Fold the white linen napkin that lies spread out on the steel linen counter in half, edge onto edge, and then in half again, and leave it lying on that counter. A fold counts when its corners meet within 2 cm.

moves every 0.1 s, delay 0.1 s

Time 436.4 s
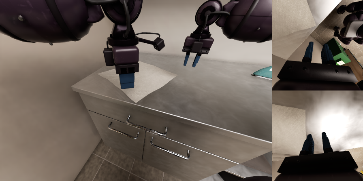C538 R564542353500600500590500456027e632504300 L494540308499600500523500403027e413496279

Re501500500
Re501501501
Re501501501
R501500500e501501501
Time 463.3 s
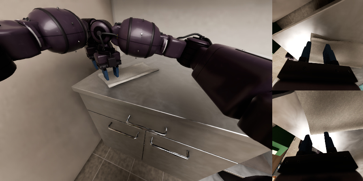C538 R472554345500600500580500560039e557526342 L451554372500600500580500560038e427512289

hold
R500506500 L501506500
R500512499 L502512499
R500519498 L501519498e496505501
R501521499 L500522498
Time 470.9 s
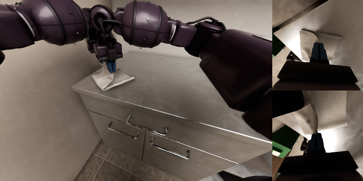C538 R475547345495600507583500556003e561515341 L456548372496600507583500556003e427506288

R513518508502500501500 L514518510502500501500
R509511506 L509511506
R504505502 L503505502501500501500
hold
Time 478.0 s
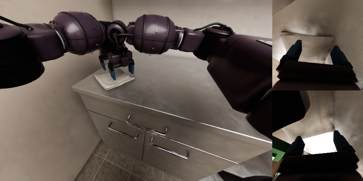C538 R484554351500600508583496556088e570518341 L465555379497599512583495556088e439513292

L499500500
hold
hold
hold
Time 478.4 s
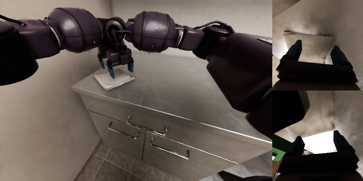C538 R483553351500600508583496556088e570517341 L464554379497599512583495556088e437512291

hold
R500503500 L500502501
L500503501
R500504501
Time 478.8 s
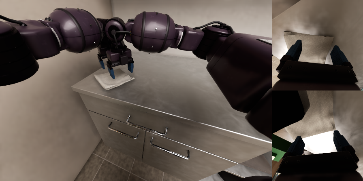C538 R483553351500600508583496556088e570517341 L465554379498599512583495556088e438512291

R499502501
hold
hold
R504497498 L499497497499500500500
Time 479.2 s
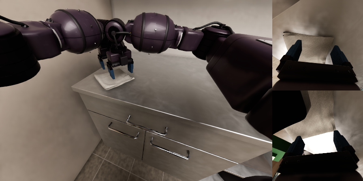C538 R483554351500600508583496555088e569517341 L465555379498599512583495556088e438512291

R509492496499500500500 L497492493498500500500
R515482493498500500500e515488496 L495482489498500500500
R521475489497500500500 L493475484497500499500
R525471487497500500500 L491471481496500499500
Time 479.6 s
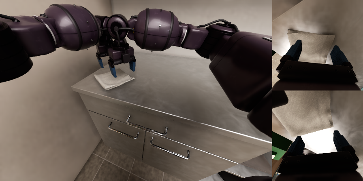C538 R487549349500600506583496556088e573515340 L463551376497599510583496556088e435509290

R526472488497500500500 L491472481495500499500e483480491
R526471489497500500500 L491472481495500499500
R526470488497500500500 L491470481496500499500
R522473488 L492473483497500499500
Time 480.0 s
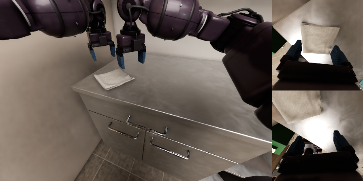C538 R498537344500600502583499556088e583509337 L460538368499600504583499556088e427501286

R517480491498500500500 L494480487497500499500
R510490496 L497490493
hold
hold
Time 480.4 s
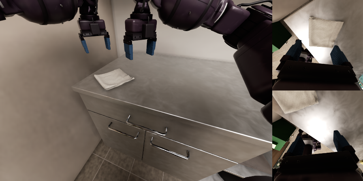C538 R506528340499600500583500556088e589506334 L457529362500600501583500556088e422496283

hold
L500500500
R500500500
R500499500 L499500500
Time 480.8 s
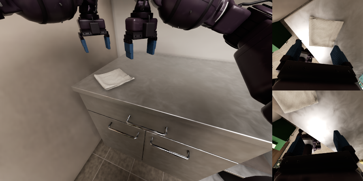C538 R506528340500600500583500556088e589506334 L457529362500600501583500556088e422496283

R500498499 L499498500
hold
hold
hold
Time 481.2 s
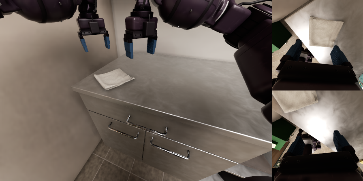C538 R506527340500600500583500556088e589506334 L457528362500600501583500556088e422495283

hold
hold
hold
hold
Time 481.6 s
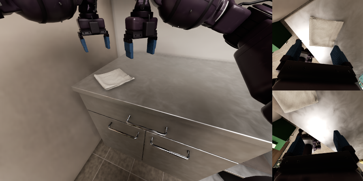C538 R506527340500600500583500556088e589506334 L457528362500600500583500556088e422495283

hold
hold
hold
hold
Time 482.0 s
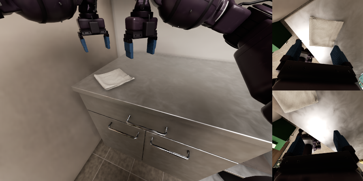C538 R506527340500600500583500556088e589506334 L457528362500600500583500556088e422495283

hold
hold
hold
hold
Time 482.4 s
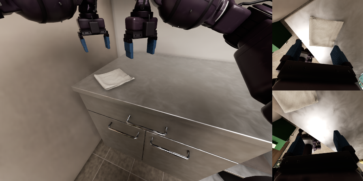C538 R506527340500600500583500556088e589506334 L457528362500600500583500556088e422495283

done
